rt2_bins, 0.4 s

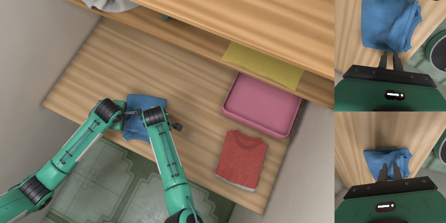R 729 38 112, 20 16 -97, -91 -33 -25, 17. L 688 162 112, 25 2 -97, -92 -32 -24, 17. Base. Camera 410 -214 1265, 31 19 -93, 46 -89 -2

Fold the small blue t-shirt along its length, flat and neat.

0 128 129 122 128 128 128 216 129 128 122 128 128 128 216 128 128 128
